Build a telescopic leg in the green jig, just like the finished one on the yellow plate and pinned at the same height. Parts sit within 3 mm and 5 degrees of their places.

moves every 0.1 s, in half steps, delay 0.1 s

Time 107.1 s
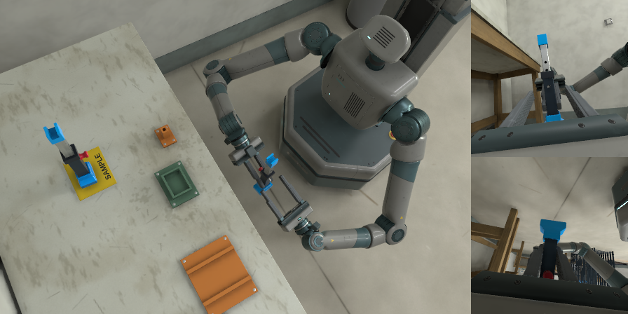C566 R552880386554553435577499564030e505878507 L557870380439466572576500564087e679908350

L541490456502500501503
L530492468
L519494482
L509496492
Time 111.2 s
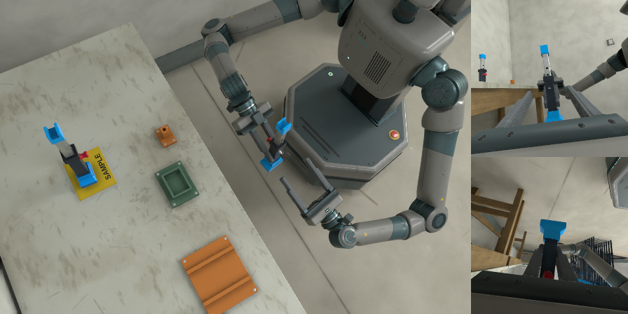C566 R552816386554553435577499564030e504814507 L563805373440465572577500564090e684843348

R502446501e501450498 L502448501e496448499
R500442503e500448500 L502446501e496448499
R500444503e500448500 L502446501e496450499
R500446503e501450498 L502448501e494450500
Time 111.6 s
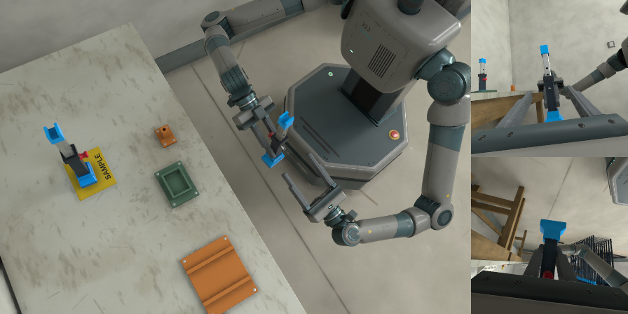C566 R552808386554553435577499564030e504807507 L563797373440465571577499564090e684836348

R502444501e501450498 L500446503e496450499
R500444503e500450497 L500446503e496450499
R500446503e500452497 L500448503e496452499
R500448503e501454498 L502452501e496454499
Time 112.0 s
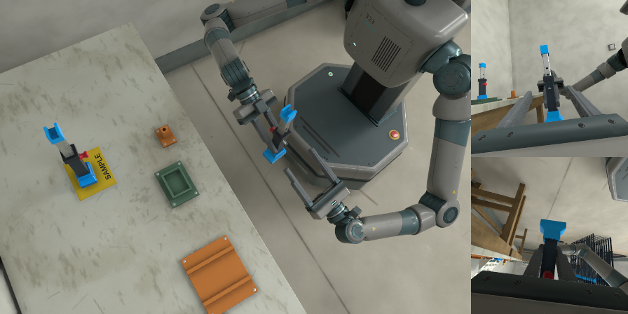C566 R552797386554553435577499564030e504795507 L563786373440465571577499564090e684825348

R502450501e501454498 L502454501e496454502
R502448501e501452498 L502450501e496452502
R500446503e501450498 L502448501e494450500
R500446503e501452498 L502448501e494450500
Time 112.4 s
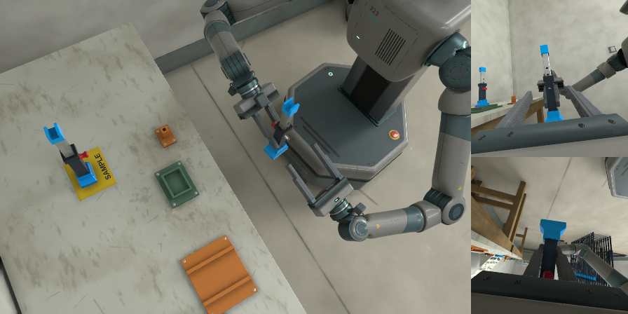C566 R552789386554553435577499564030e504787507 L563778373440465571577499564090e684816348

R500452503e503454500 L500454503e496452502
R502460501e503458500 L500462503e496456505
R500468503e503468500 L500470503e495466503
R500476503e503480500 L502478501e496478502
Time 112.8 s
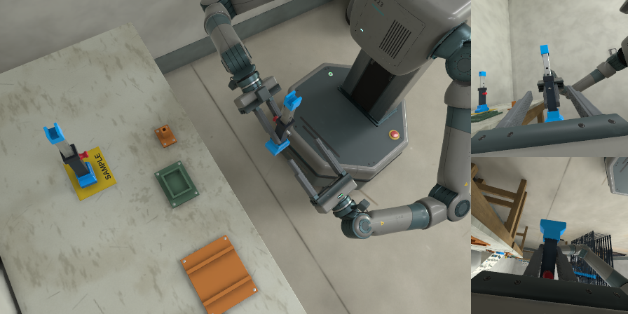C566 R552782386554553435577499564030e504779507 L563771373440465571577499564090e684808349

R500482503e501490498 L502486501e496488499
Re500496497 Le496494499
R502492501
hold
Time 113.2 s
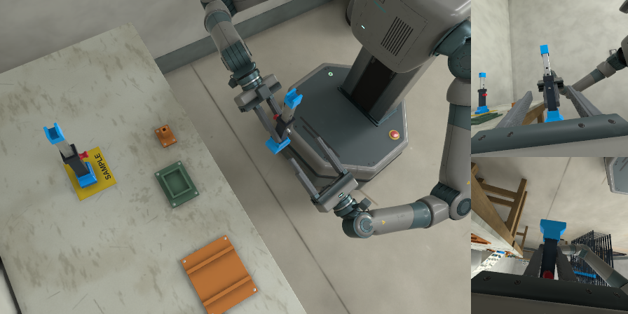C566 R552780386554553435577499564030e504778507 L563769373440465571576499564090e685806349

hold
R491490498500506500500
R481486491500512500500
R465478483499522502500
R451472474497530500500
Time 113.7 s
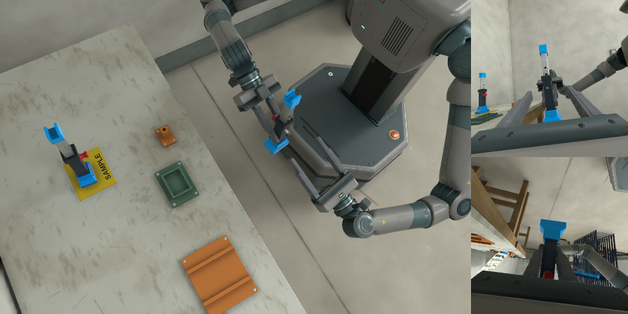C566 R549779384550553431581499558030e504777507 L563769373440465571576499564090e685806349

R440466469497538500500
R434464466498542499500
R430462468500544500500
R430462468500544500500
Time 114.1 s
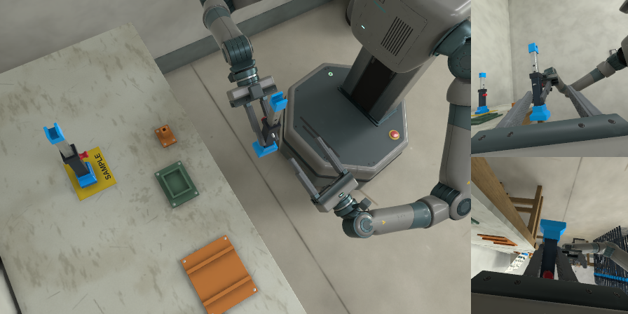C566 R537774378532553421593499537030e503774507 L563769373440465571576499564090e685806349

R430462468499546502500
R431464470499546502500
R433466471499546502500
R433466471499544502500
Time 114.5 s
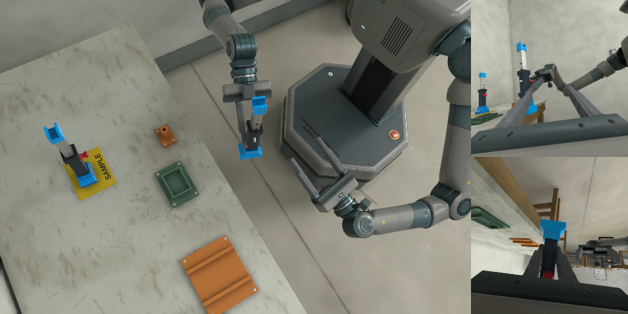C566 R525768372508553416600499509030e502771502 L563769373440465571576499564090e685806349

R430468471499544502500
R430472471499544502500
R430476471499546502500
R431478472499544502500
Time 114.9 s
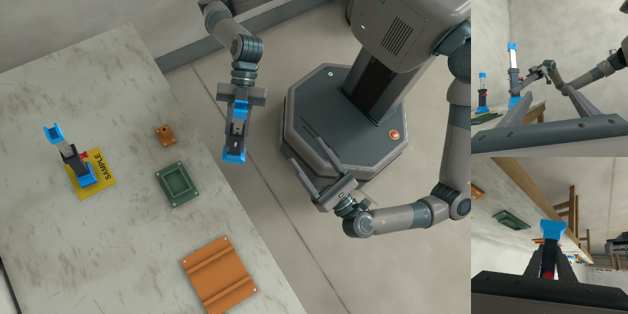C566 R512764366485553417598500482030e503769494 L563769373440465571576499564090e685806349

R429480473499544502500
R429482473499544502500
R429486473499546502500
R430488474499546502500
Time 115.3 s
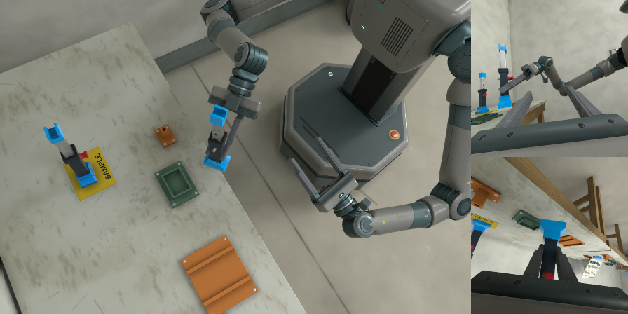C566 R499762361463553424590500456030e506767484 L563769373440465571576499564090e685806349

R429490475499546502500
R429490475499544502500e521474436
R430492477500544503500e513454440
R433492476502544501500e509436444
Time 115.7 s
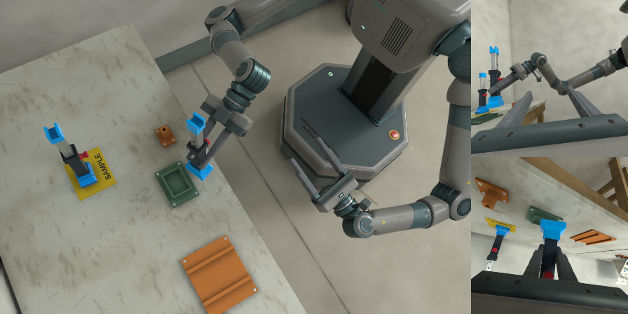C566 R486761356443553437574500433030e509763472 L563769373440465571576499564090e685806349

R435492478499542502500e510432445
R439494482499538502500e513436448
R454508489499530502500e511450462
R466520494499522502500e508466475
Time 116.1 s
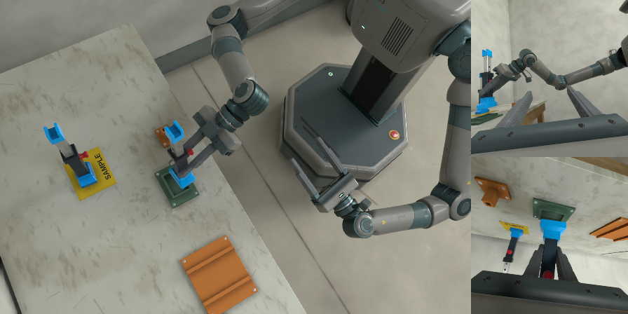C566 R475762351429553453556500417030e511752464 L563769373440465571576499564090e685806349

R480524499e503480487
R490524502e498490499
R499512504
R502504504500500500500
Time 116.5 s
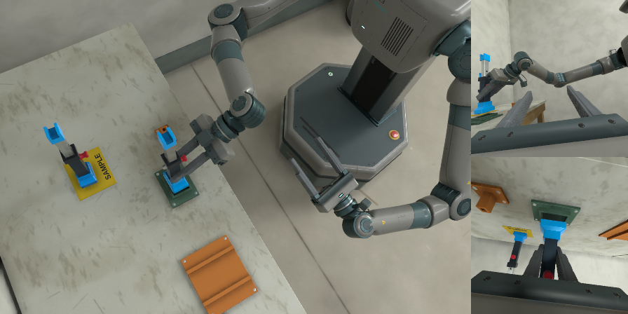C566 R472767351427552456551500414030e511749463 L563769373440465571576499564090e685806349

hold
hold
hold
hold
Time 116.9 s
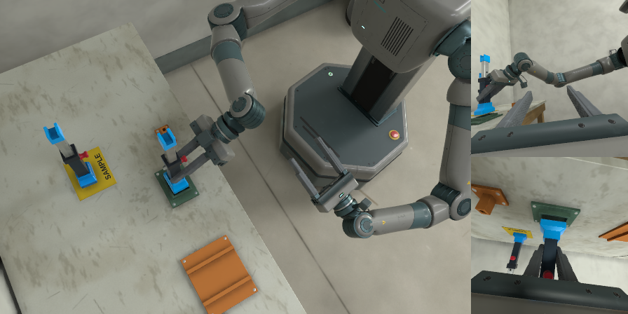C566 R472767351427553456551500414030e511749463 L563769373440465571576499564090e685806349

hold
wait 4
R500492506
hold
hold
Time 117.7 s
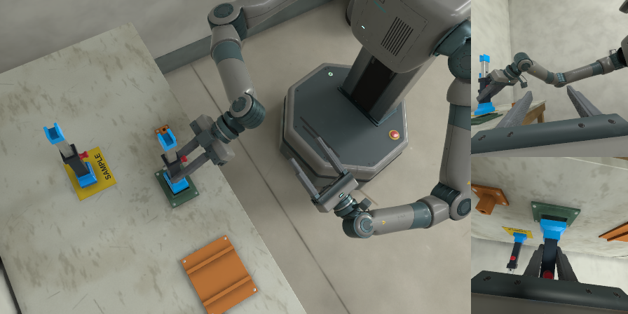C566 R472767351427553456551500414030e511749463 L563769373440465571576499564090e685806349

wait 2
R502496501
R502500501499500502500e500494497
R502506501e498492499
R500508503e497488500
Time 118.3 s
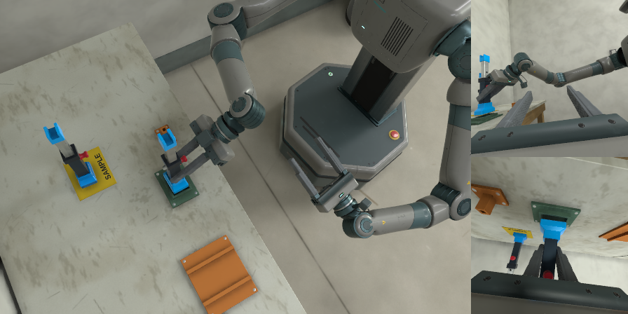C566 R472768351427552456551500414030e510748463 L563769373440465571576499564090e685806349

R502508504e497488500
R502506504499500502500e497488500
R502506504e497488500
R500508503e498488499
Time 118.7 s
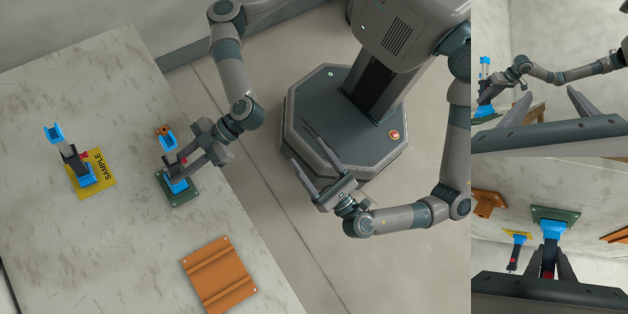C566 R472770351426552456551500414030e509746464 L563769373440465571576499564090e685806349

R500510503e498488499
R500512503e498490499
R497516503e497492503
R497520503e497494503
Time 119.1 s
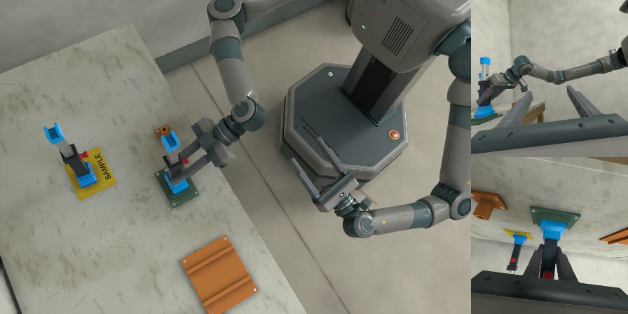C566 R472773351426552457551500414030e509743464 L563769373440465571576499564090e685806349

R499504502e499490502
hold
hold
hold
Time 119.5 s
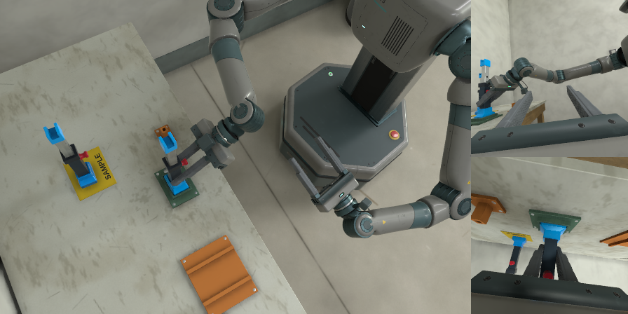C566 R472773351426551456551500414030e509742464 L563769373440465571576500564090e685806349

hold
hold
R499504502500500500540
R499502502
hold
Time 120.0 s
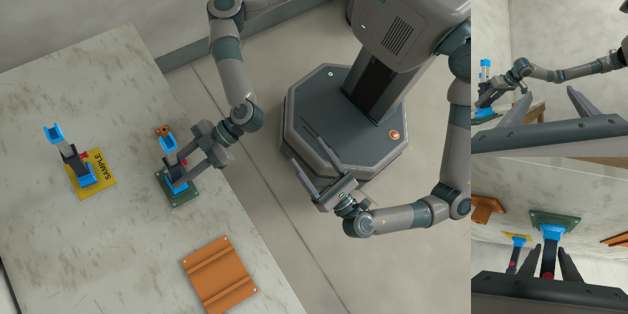C566 R472774351426552456551500414070e509742464 L563769373440465571576499564090e685806349

hold
R502494504
R505494504
R511488509
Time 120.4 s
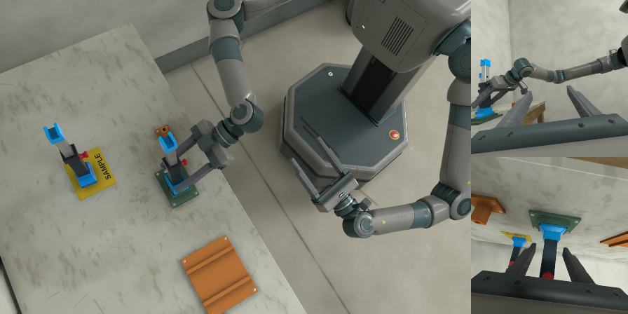C566 R472773351426551456551500414070e509742464 L563769373440465571576499564090e685806349

R522480517
R534472524
R545466528500500500503
R552462532
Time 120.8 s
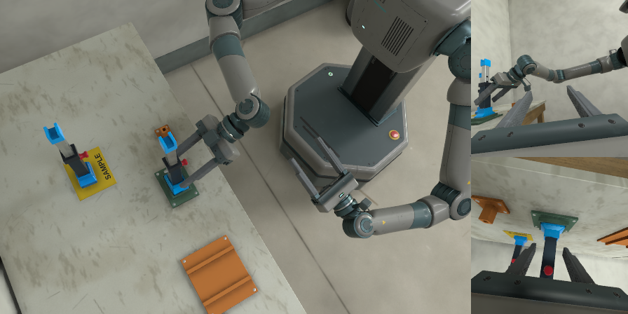C566 R477769354426551456551500414073e507740466 L563769373440465571576499564090e685806349

R558460534501500498509
R567454542
R574446549500500500506e493458508
R573446547e495444506 Le497504500
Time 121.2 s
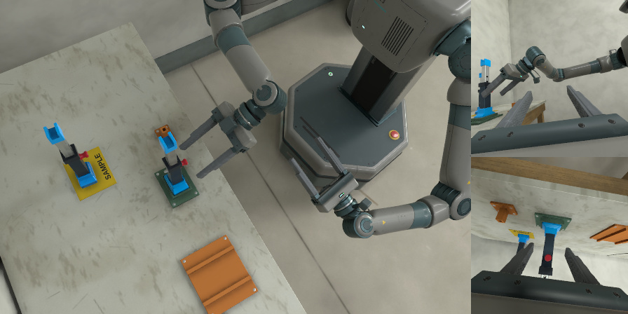C566 R489761361427551456552500414088e506736468 L563769373440465571577499564090e685806349

R564452539e499430504
R546466529e503438500 Le496500499
R530476521e503452500
R515486513e503472497
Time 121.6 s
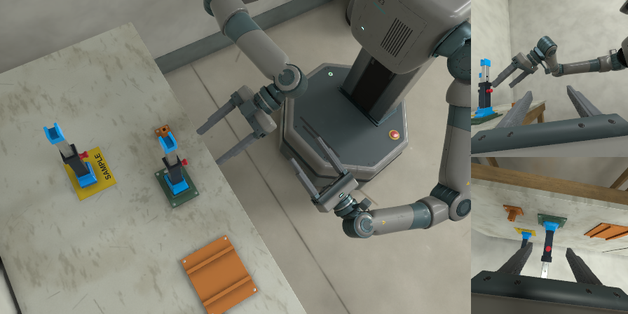C566 R499754366426551456551500414088e506725469 L563769373440465571576500564090e685806349

R508496509501500498505
R502498504
hold
R502498501500500500497
